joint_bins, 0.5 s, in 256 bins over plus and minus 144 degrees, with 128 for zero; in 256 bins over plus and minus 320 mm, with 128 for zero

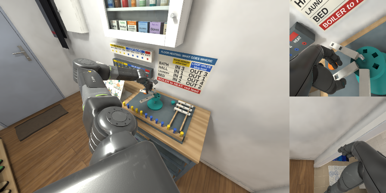R joints 126 23 -75 55 -99 101 -148, 540 -175 609, -1 0 -100, 100 0 -1, 96, tips 15 -12 123, 21 106 124, 4 106 125, -13 107 122, -28 104 102. L joints 64 103 -86 98 61 -40 52, 333 653 141, 1 3 -100, -79 -61 -3, 31, tips 15 -24 124, 24 -70 125, 7 -70 125, -10 -40 64, -22 -40 58. Torso joints 396. Base. Head 65 40. Camera 27 80 637, 32 69 -65, 90 -43 0

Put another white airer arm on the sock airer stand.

128 128 128 128 128 128 128 255 128 128 128 128 128 128 128 128 128 128 128 128 128 128 128 130 116 136 133 123 112 136 83 128 128 128 128 128 128 128 128 128 128 128 129 128 128 128 128 128 128 128 128 128
